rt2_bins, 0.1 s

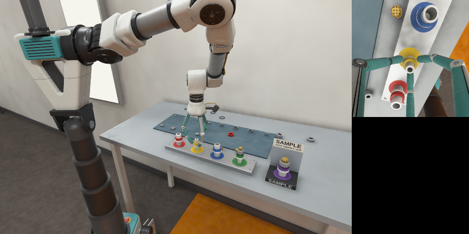R 130 -484 63, -2 1 -100, -82 58 3, 33, tips 0 -23 199, 19 11 199, -20 12 199. Base. Camera -649 -550 561, 89 18 -42, 16 -98 -8

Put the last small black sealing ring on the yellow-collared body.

0 128 128 128 128 128 128 193 128 128 128 128 128 128 128 128 128 128 128 128
